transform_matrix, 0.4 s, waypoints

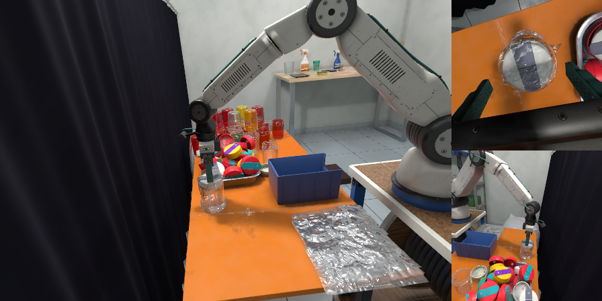R 858 -251 153, 0 0 -100, -4 -100 0, 110. Camera 833 556 564, -4 -92 -39, -99 8 -8
matrix: 0.999 -0.042 -0.002 0.858 -0.042 -0.999 0.001 -0.251 -0.002 -0.001 -1.000 0.153; gripper: 0.110

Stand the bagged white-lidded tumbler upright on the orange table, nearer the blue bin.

matrix: 0.999 -0.042 0.001 0.859 -0.042 -0.999 0.001 -0.251 0.001 -0.001 -1.000 0.100
